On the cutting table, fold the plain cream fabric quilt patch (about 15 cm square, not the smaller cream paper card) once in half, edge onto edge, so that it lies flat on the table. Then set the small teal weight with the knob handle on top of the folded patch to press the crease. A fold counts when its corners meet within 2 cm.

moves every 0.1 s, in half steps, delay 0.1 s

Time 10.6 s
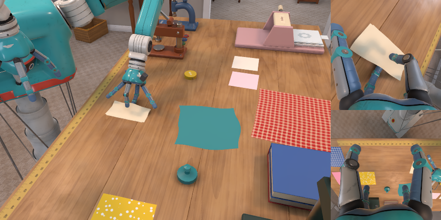C540 R411590387500600500586500551126t500427623i572500623m500572623r428500623e341549372 L461652440479582447470443423024t500519624i596500609m500482623r407500612e484565526

L509478524501500498500r497500497
L510456526513500494500r498500498
L505436524526500490500
L499422513534500488500
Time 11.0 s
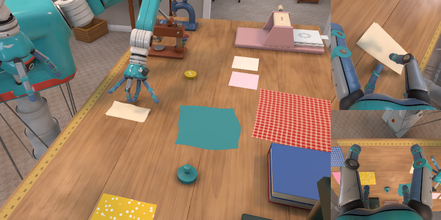C540 R411590387500600500586500551126t500427623i572500623m500572623r428500623e341549372 L463647445481584450469446421024t500519624i596500608m500481623r407500612e481565533

L499420502534500488500r496500496
L498446499523502491500
hold
hold
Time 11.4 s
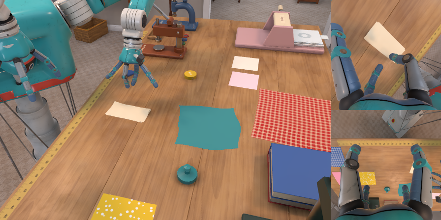C540 R411590387500600500586500551126t500427623i572500623m500572623r428500623e341549372 L463633446488594469466467412024t500519624i596500608m500481623r408500612e481562531

hold
hold
hold
Lt500502501i499500501m500497501r497500497
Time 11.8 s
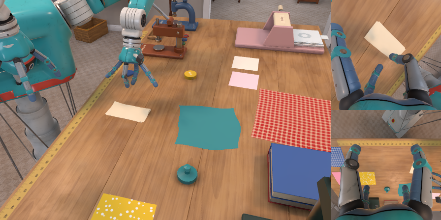C540 R411590387500600500586500551126t500427623i572500623m500572623r428500623e341549372 L463633446488595470466468412024t500519624i596500608m500481623r408500612e481562531

Lt500515504i494500505m500484504r502500501
Lt500534505i485500511m500465505r511500507
Lt500544500i480500513m500454500r516500509
Lt500535496i482500510m500461496r514500507
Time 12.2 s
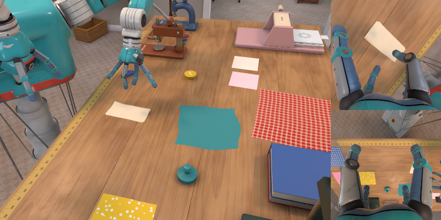C540 R411590387500600500586500551126t500427623i572500623m500572623r428500623e341549372 L463633446488595470466468412056t500535628i590500613m500466628r414500616e481562531

Lt500521494r507500502
Li495500502
Lm500497498r499500498
hold
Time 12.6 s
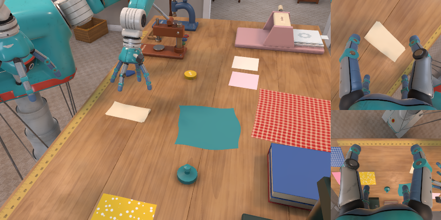C540 R411590387500600500586500551126t500427623i572500623m500572623r428500623e341549372 L463633446488595470466468412126t500571624i573500623m500428624r429500625e481562531

L501496498499500498500t500496500i495500500m500504499r503500499
L512494478500510492500t500486500i487500500m500511500r512500500
L522492454499520484500i488500500m500511500r512500500
L530492439500524477500t500491500i489500500m500511500r511500500
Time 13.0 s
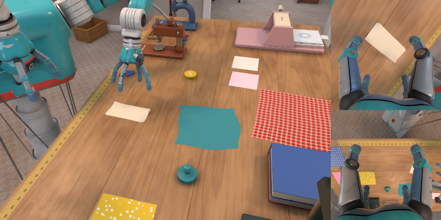C540 R411590387500600500586500551126t500427623i572500623m500572623r428500623e341549372 L465633444489595470462468413119t500566623i567500624m500433624r433500623e482562528

L532492437499526475500t500495500i489500500m500511500r511500500
L532490437497528476500t500496500i489500500m500511500r511500500
L532490437497528476500t500496500i489500500m500511500r511500500
L534490436499528475500t500494500i489500500m500511500r511500500
